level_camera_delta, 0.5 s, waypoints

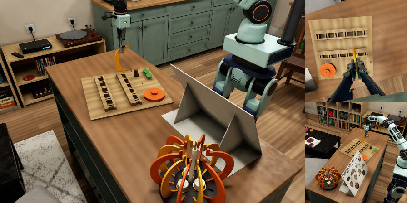R -165 505 1203, -5 100 -1, -52 -2 85, 5. Base. Camera 716, 0 58 82, 100 0 0

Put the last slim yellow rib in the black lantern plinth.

R572449333490433511495 B500500500
